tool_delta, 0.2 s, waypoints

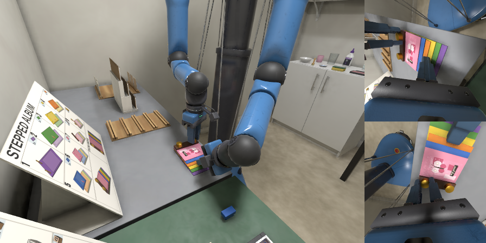R 52 416 589, 0 100 0, -60 0 -80, 22. L 75 436 478, -35 71 61, 35 70 -63, 0. Base. Camera 458, 1 50 87, 100 -2 0

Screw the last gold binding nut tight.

R500500500501500516486 L502504506499500499500 B500500500
